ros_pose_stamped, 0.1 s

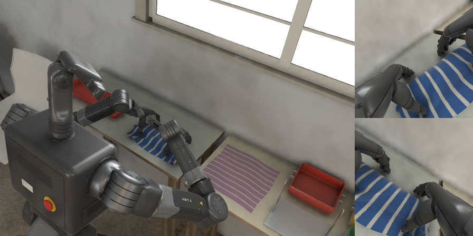R 493 -94 801, 0 17 -99, 100 1 0, 92, tips 15 -7 125, 21 100 125, 4 100 125, -12 101 121, -28 100 105. L 509 51 799, 0 -17 -98, -98 20 -3, 92, tips 15 7 124, 21 -101 126, 4 -101 126, -12 -100 122, -28 -100 105. Base. Camera -319 -608 1757, 65 41 -64, 58 -81 7
right_pose: {position: {x: 0.4930, y: -0.0939, z: 0.8010}, orientation: {x: -0.702, y: -0.707, z: -0.061, w: 0.059}}
right_gripper: {position: 0.0920}
right_thumb: {thumb_x: 0.0149, thumb_y: -0.0066, thumb_z: 0.1247}
right_index: {index_x: 0.0212, index_y: 0.1002, index_z: 0.1253}
right_middle: {middle_x: 0.0043, middle_y: 0.1004, middle_z: 0.1253}
right_ring: {ring_x: -0.0123, ring_y: 0.1009, ring_z: 0.1213}
right_little: {little_x: -0.0279, little_y: 0.1002, little_z: 0.1046}
left_pose: {position: {x: 0.5088, y: 0.0512, z: 0.7987}, orientation: {x: 0.628, y: -0.773, z: 0.066, w: 0.057}}
left_gripper: {position: 0.0923}
left_thumb: {thumb_x: 0.0150, thumb_y: 0.0066, thumb_z: 0.1245}
left_index: {index_x: 0.0207, index_y: -0.1009, index_z: 0.1258}
left_middle: {middle_x: 0.0035, middle_y: -0.1006, middle_z: 0.1256}
left_ring: {ring_x: -0.0123, ring_y: -0.1003, ring_z: 0.1220}
left_little: {little_x: -0.0276, little_y: -0.1001, little_z: 0.1046}
base: {forward: 0.0000, left: 0.0000, turn_left: 0.000}

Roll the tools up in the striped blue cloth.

right_pose: {position: {x: 0.4929, y: -0.0936, z: 0.7989}, orientation: {x: -0.702, y: -0.707, z: -0.061, w: 0.059}}
right_gripper: {position: 0.0919}
right_thumb: {thumb_x: 0.0150, thumb_y: -0.0059, thumb_z: 0.1244}
right_index: {index_x: 0.0212, index_y: 0.0999, index_z: 0.1253}
right_middle: {middle_x: 0.0043, middle_y: 0.1006, middle_z: 0.1253}
right_ring: {ring_x: -0.0122, ring_y: 0.1011, ring_z: 0.1212}
right_little: {little_x: -0.0278, little_y: 0.1004, little_z: 0.1045}
left_pose: {position: {x: 0.5089, y: 0.0512, z: 0.7970}, orientation: {x: 0.628, y: -0.773, z: 0.066, w: 0.057}}
left_thumb: {thumb_x: 0.0151, thumb_y: 0.0066, thumb_z: 0.1245}
left_index: {index_x: 0.0207, index_y: -0.1008, index_z: 0.1258}
left_middle: {middle_x: 0.0036, middle_y: -0.1008, middle_z: 0.1256}
left_ring: {ring_x: -0.0128, ring_y: -0.1001, ring_z: 0.1219}
left_little: {little_x: -0.0275, little_y: -0.1002, little_z: 0.1046}
base: {forward: 0.0000, left: -0.0001, turn_left: 0.000}
